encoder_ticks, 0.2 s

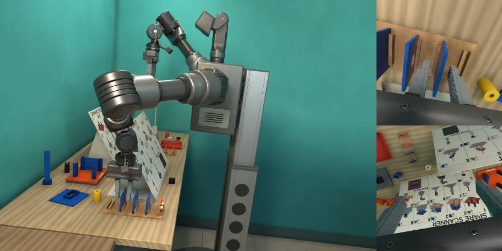R joints 136 27 -88 128 -81 46 -165, 353 -157 443, 0 0 -100, 0 100 0, 110. L joints 90 53 -124 132 -63 -22 74, 341 336 52, 0 0 -100, 100 0 0, 29. Torso joints 751. Base. Camera 120 1257 546, 2 -97 -23, -99 -4 10
3592,2359,1052,3503,1128,2573,176,110,3076,2651,635,3550,1331,1800,2885,29,751,0,0,2048

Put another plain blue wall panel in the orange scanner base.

3592,2358,1052,3503,1128,2573,176,110,3076,2652,635,3549,1332,1800,2883,29,751,0,0,2048
